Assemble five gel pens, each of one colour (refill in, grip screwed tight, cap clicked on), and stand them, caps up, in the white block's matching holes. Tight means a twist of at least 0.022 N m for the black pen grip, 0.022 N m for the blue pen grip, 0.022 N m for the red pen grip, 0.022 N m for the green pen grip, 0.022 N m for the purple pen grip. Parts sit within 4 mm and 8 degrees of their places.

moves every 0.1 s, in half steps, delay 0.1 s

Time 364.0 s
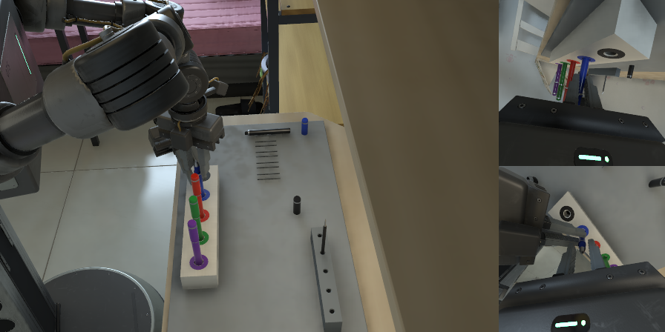C544 R468681433500600500595500470024e464587377 L468689433540548422589500545011e439666550

R498500499500370500500
R498500499500368500500e497494501
R500500500500368500500
R500500500500374500500
R499500502500396500500e496494500
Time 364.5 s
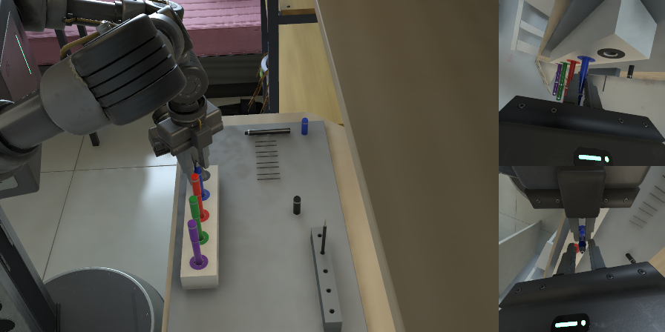C544 R468681433500600500570500572024e464585377 L468689433540548422589500545011e439666550

R500498500500430500476
R500498500500494500500
R500500500500556500500
R500502500500602500500
R500502500500622500500e503502499
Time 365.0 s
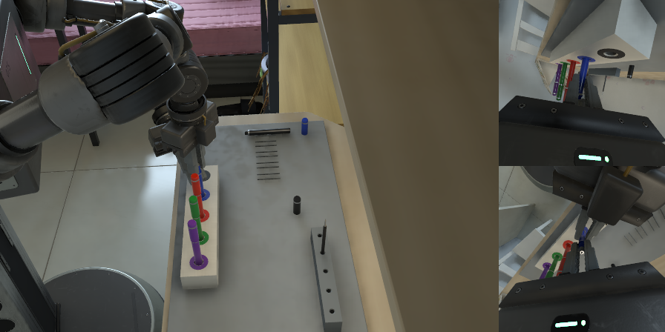C544 R468680433500600500559500581011e463585377 L468689433540548422589500545011e439666550

R500502500500630500500
R500500500500632500500
R500502500500632500500e503504499
R500502500500632500500
R498500499500632500500
